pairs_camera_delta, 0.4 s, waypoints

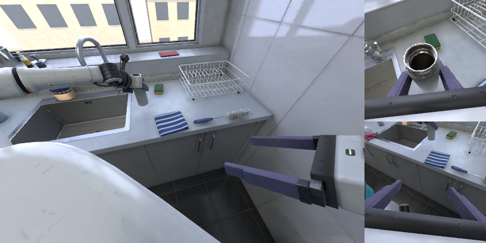R 156 77 297, -58 8 81, 75 -33 57, 128. L -232 -185 680, 6 -8 99, 100 7 -6, 61. Camera 501, 0 -70 -72

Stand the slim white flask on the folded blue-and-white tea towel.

R: position x=+0 y=+0 z=+0 | L: position x=+1 y=-2 z=-2 rotation rx=+0.0 ry=+0.1 rz=-0.1 grip=-10
